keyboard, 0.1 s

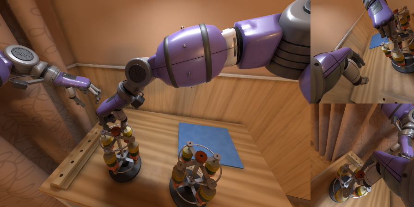R -136 291 267, 0 100 0, -100 0 4, 16, tips 15 26 124, 15 68 125, 7 44 70, -10 41 63. L -276 267 394, 10 99 13, -92 14 -36, 39, tips 15 -20 124, 24 -74 125, 7 -74 125, -10 -40 66. Base. Camera 529, 0 57 82, 100 0 0

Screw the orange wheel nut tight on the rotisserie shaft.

R> z6 thumb -4 1 0 index 4 -1 0
